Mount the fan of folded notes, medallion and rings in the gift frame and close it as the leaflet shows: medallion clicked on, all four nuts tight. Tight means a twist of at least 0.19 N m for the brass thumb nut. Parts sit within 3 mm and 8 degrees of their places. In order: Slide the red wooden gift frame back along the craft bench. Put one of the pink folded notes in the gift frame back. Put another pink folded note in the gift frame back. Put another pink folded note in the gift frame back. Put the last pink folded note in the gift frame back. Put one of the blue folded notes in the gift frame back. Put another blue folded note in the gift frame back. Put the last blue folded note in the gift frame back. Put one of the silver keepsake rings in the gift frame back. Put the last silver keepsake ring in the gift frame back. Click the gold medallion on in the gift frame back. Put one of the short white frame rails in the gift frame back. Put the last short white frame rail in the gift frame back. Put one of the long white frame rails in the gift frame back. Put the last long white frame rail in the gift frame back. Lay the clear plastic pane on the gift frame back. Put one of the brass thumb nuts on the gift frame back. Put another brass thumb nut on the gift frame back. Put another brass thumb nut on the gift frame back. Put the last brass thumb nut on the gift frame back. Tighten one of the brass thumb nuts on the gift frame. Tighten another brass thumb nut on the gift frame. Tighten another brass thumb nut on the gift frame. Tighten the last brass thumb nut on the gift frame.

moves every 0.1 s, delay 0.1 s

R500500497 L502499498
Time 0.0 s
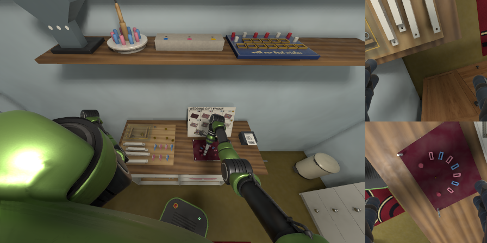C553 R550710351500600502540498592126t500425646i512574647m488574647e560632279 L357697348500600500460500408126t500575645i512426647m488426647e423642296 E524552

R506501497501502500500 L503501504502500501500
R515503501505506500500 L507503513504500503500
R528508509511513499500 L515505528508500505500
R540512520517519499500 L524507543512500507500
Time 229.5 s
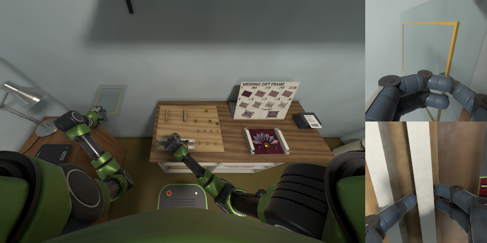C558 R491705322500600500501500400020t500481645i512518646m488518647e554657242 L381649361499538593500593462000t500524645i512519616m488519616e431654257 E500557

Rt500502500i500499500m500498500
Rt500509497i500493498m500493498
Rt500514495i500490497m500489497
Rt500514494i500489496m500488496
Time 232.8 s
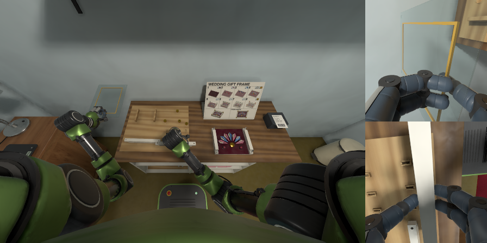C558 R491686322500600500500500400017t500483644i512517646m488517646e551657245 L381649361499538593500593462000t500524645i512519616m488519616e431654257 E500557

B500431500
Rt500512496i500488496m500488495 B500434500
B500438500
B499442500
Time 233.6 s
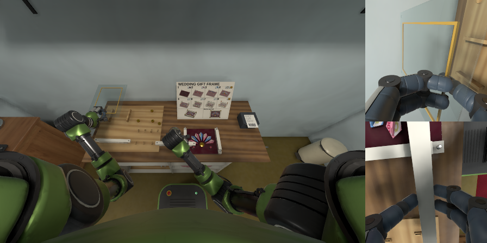C559 R491686322500600500500500400017t500482645i512516646m488516646e550657245 L381649361499538593500593462000t500524645i512519616m488519616e430654256 E500557

B500474500
B500482500
B500491500
hold
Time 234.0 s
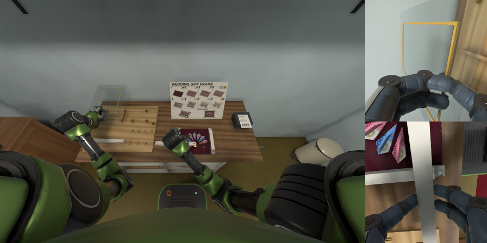C558 R490686322499600500500500400017t500482645i512516646m488516646e550657245 L380649361499538593500593462000t500524645i512519616m488519616e430654257 E500557

hold
hold
hold
hold
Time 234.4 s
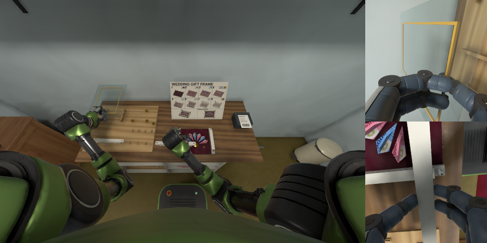C558 R491686322500600500500500400017t500482645i512516646m488516646e551657245 L381649361499538593500593462000t500524645i512519616m488519616e432654257 E500557

hold
hold
hold
hold
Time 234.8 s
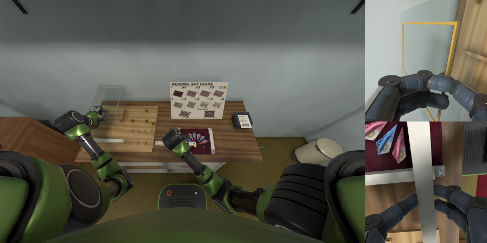C558 R491686322500600500500500400017t500482645i512516646m488516646e551657245 L381649361499538593500593462000t500524645i512519616m488519616e431654257 E500557

hold
hold
hold
R512500509
R523500522
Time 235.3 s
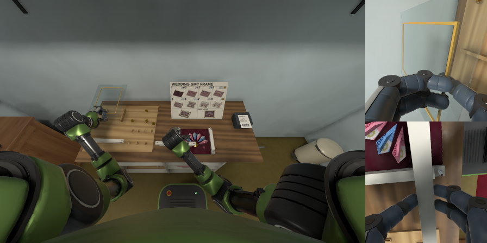C558 R491686322500600500500500400017t500482645i512516646m488516646e551657245 L381649361499538593500593462000t500524645i512519616m488519616e431654257 E500557

R538500538499500500500
R548500548
R555500555498500500500
R558501557498500500500
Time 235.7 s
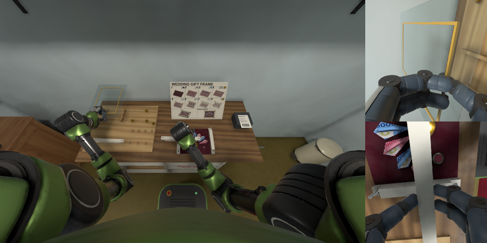C558 R504686336500600498500498400017t500482645i512516646m488516646e551656250 L381649361499538593500593462000t500524645i512519616m488519616e431654257 E500557

R555503555
R549507548499500500500
R535514533
R521519519
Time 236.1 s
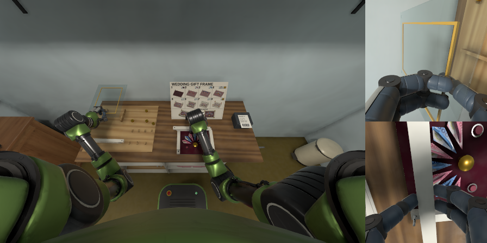C559 R522687354500600496500496400017t500482645i512516646m488516646e551655259 L381649361499538593500593462000t500524645i512519616m488519616e431654256 E500557

R509516507
R503509501
hold
hold
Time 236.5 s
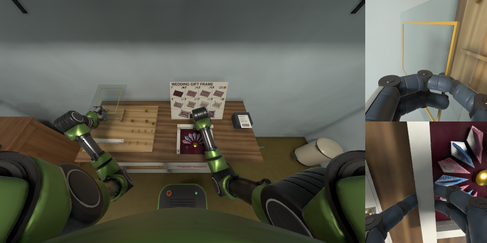C559 R525692358500600496500496400017t500482645i512516646m488516646e551655259 L381649361499538593500593462000t500524645i512519616m488519616e431654256 E500557

hold
R500508500501499499500
R500516502501499498500
R500522502
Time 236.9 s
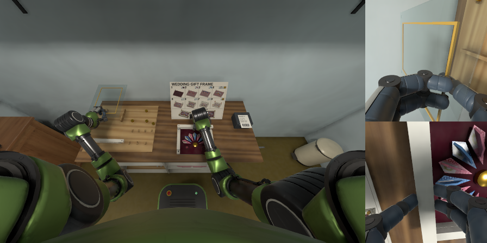C559 R525695358501600496501496400017t500482645i512516646m488516646e551655259 L381649361499538593500593462000t500524645i512519616m488519616e431654256 E500557

R500523502501500499500
R500521501
R500517500
R501510499
